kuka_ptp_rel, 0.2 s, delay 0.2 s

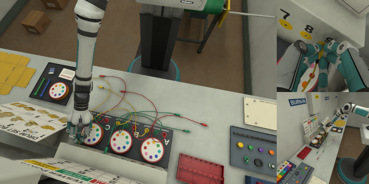R joints 21 72 73 -48 -25 146, 825 -202 144, 82 1 -58, -21 -92 -32, 17, tips 0 -16 147, 15 -5 147, 9 13 147, -10 14 147, -16 -6 147. Torso joints 850. Base. Camera 808 116 819, -37 -15 -92, -24 97 -6

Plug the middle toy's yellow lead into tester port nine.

PTP_REL {A1 0.27, A2 1.43, A3 0.18, A4 4.71, A5 -5.19, A6 -4.53}
GRIP(14.2)
SET_little({little_x 0.9, little_y 0.4, little_z -0.3})
